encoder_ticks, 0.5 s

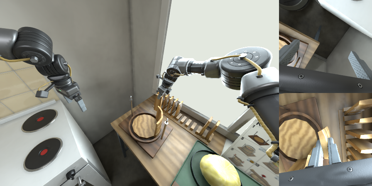R joints 108 7 -126 67 -49 27 -75, 680 -92 227, 15 20 -97, 80 -60 0, 12. L joints 142 46 -133 119 -73 28 129, 443 364 341, 0 0 -100, 41 91 0, 110. Torso joints 755. Base. Camera 137 10 683, 78 7 -62, 9 -100 0
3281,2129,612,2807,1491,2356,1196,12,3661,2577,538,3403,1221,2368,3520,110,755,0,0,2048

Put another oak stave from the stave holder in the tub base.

3273,2138,651,2914,1490,2271,1265,0,3662,2577,539,3405,1221,2368,3522,110,755,0,0,2048
